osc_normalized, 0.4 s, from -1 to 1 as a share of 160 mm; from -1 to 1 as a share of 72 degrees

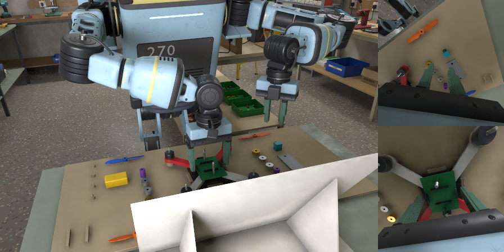R 461 -3 54, 0 0 -100, 1 -100 0, 86. L 397 223 121, 0 0 -100, 70 72 0, 33. Base. Camera 1126 -220 525, -87 21 -45, 26 96 -4

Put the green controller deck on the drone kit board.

[0.001, 0.001, -0.029, 0.000, 0.000, 0.000, -0.56, 0.000, 0.000, 0.000, 0.000, 0.000, 0.000, 0.41, 0.000, 0.000, 0.000]
